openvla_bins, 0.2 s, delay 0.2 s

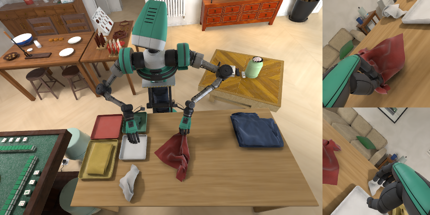R -162 213 1066, 18 83 53, 20 50 -84, 40, tips 15 19 124, 21 75 125, 4 75 125, -12 75 122, -28 77 109. L 155 182 1155, 4 71 70, 38 -66 65, 0, tips 14 -46 123, 21 -47 124, 4 -54 126, -13 -47 122, -28 -49 109. Base. Camera 1108, -9 -61 -79

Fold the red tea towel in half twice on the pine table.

128 128 128 128 128 128 107 128 128 128 128 128 128 128 128 128 128 128 128 128 128 128 128 127 129 129 127 126 2 128 128 128 128 128 128 128 128 128 128 128 128 128 128 128 128 128 128
